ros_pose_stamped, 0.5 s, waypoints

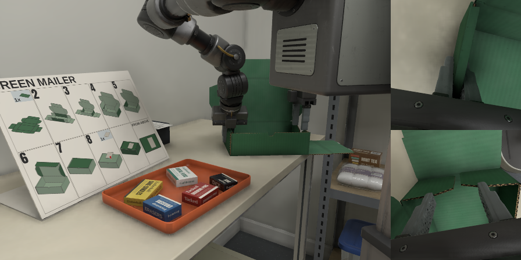R 496 -126 83, 1 0 -100, -99 13 -1, 61. L 555 109 34, 42 -8 -90, -19 -98 0, 9. Base. Camera -412 444 308, 95 -22 -23, -23 -97 -1
right_pose: {position: {x: 0.4958, y: -0.1264, z: 0.0826}, orientation: {x: -0.658, y: 0.753, z: -0.004, w: 0.006}}
right_gripper: {position: 0.0614}
left_pose: {position: {x: 0.5545, y: 0.1092, z: 0.0338}, orientation: {x: 0.971, y: -0.091, z: 0.218, w: 0.020}}
left_gripper: {position: 0.0089}
base: {forward: 0.0000, left: 0.0000, turn_left: 0.000}

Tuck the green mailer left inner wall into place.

right_pose: {position: {x: 0.4961, y: -0.1273, z: 0.0758}, orientation: {x: -0.659, y: 0.752, z: 0.000, w: 0.003}}
right_gripper: {position: 0.0625}
left_pose: {position: {x: 0.5588, y: 0.1088, z: 0.0213}, orientation: {x: 0.970, y: -0.100, z: 0.221, w: -0.002}}
left_gripper: {position: 0.0085}
